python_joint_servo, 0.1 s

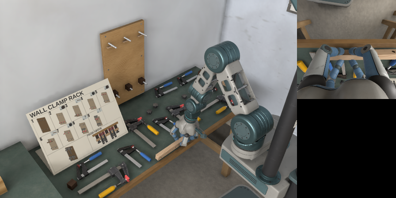R joints -91 88 35 133 -1 -1 -48, 384 189 35, 21 3 -98, 61 78 15, 27, tips 0 -22 156, 22 0 157, 0 24 157, -24 0 156. Torso joints 557. Base. Camera -412 940 1119, 65 -45 -61, -57 -82 0
arm.servo_j([-1.593, 1.538, 0.608, 2.329, -0.014, -0.012, -0.840])
arm.gripper.move(0.027)
arm.move_thumb(0.000, -0.022, 0.156)
arm.move_index(0.022, 0.000, 0.157)
arm.move_middle(0.000, 0.024, 0.157)
arm.move_ring(-0.024, 0.000, 0.156)
torso.move(0.557)
base.move(0.000, 0.000, 0.000)

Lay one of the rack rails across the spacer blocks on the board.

arm.servo_j([-1.584, 1.531, 0.523, 2.343, -0.015, 0.059, -0.842])
arm.gripper.move(0.012)
arm.move_thumb(0.000, -0.003, 0.147)
arm.move_index(-0.007, 0.000, 0.139)
arm.move_middle(0.000, -0.008, 0.139)
arm.move_ring(0.005, 0.000, 0.139)
